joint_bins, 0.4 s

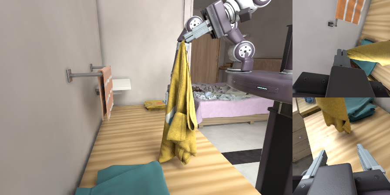R joints 16 35 39 96 87 55 -167, 444 -111 965, 28 77 -58, 94 -34 -1, 80. L joints -11 -19 29 120 6 -11 -90, 490 108 1261, 86 -15 -48, -49 0 -87, 1. Torso joints 791. Base. Camera 698 608 1212, -14 -96 -26, -99 15 -3

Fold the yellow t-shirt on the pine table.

128 128 128 128 128 128 128 217 128 128 128 128 128 128 128 0 128 128 128 128
